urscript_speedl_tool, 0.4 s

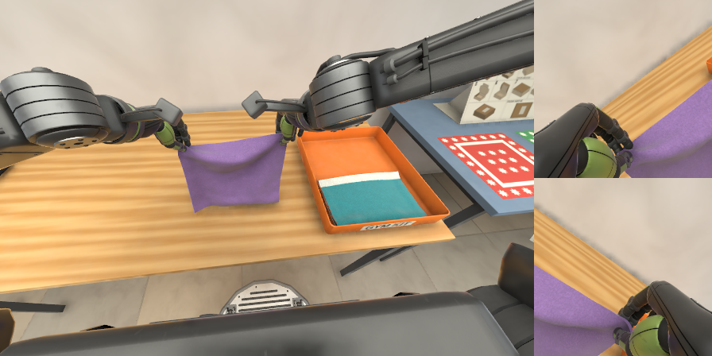R 37 281 336, -12 98 16, -13 -17 98, 0, tips 16 44 122, 21 57 125, 4 56 124, -12 52 122, -28 54 109. L -196 281 315, 8 98 18, 2 18 -98, 0, tips 15 -42 123, 21 -57 126, 4 -56 125, -13 -50 121, -27 -52 109. Base. Head -5 52. Camera 526, 0 79 62, 100 0 0

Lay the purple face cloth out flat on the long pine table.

speedl(in_tool([-0.006, 0.033, 0.028, -0.10, 0.00, 0.00]), a=5) # right
rq_move(255) # right
set_thumb([0.000, 0.000, 0.000]) # right
set_index([0.000, 0.000, 0.000]) # right
set_middle([0.000, 0.000, 0.000]) # right
set_ring([0.000, 0.000, 0.000]) # right
set_little([0.000, 0.000, 0.000]) # right
speedl(in_tool([-0.004, -0.033, 0.029, 0.10, 0.00, 0.00]), a=5) # left
rq_move(255) # left
set_thumb([0.000, 0.000, 0.000]) # left
set_index([0.000, 0.000, 0.000]) # left
set_middle([0.000, 0.000, 0.000]) # left
set_ring([0.000, 0.000, 0.000]) # left
set_little([0.000, 0.000, 0.000]) # left
set_base([0.000, 0.000, 0.000])
set_head([0.00, 0.00])
